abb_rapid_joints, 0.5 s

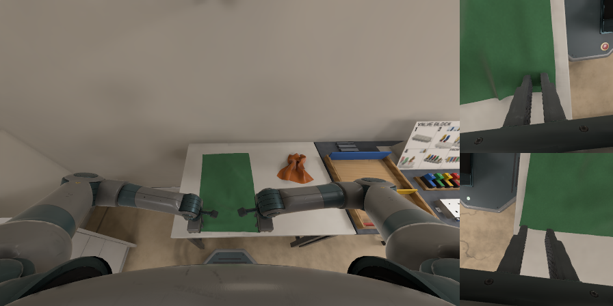R joints 43 35 -93 135 -141 96 7, 312 -124 93, 5 0 -100, 100 2 5, 30. L joints 47 36 -106 121 38 -78 7, 318 142 6, -1 0 -100, -100 -1 1, 15. Torso joints 928. Base. Head 0 52. Camera 130 0 818, 61 0 -79, 0 -100 0
T_ROB_R: MoveAbsJ [43.4,35.4,-93.1,134.5,-141.1,95.6,6.7], vmax, fine, tool0;
T_ROB_R: g_MoveTo 30.0;
T_ROB_L: MoveAbsJ [47.4,36.2,-105.6,121.4,38.0,-77.5,7.1], vmax, fine, tool0;
T_ROB_L: g_MoveTo 15.1;
Set_torso [928.3];
Set_base [0.0,0.0,0.0];
Set_head [-0.1,52.0];

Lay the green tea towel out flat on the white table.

T_ROB_L: MoveAbsJ [46.5,36.2,-106.0,122.4,36.8,-78.2,8.0], vmax, fine, tool0;
Set_base [0.1,0.0,0.0];
Set_head [0.0,52.0];
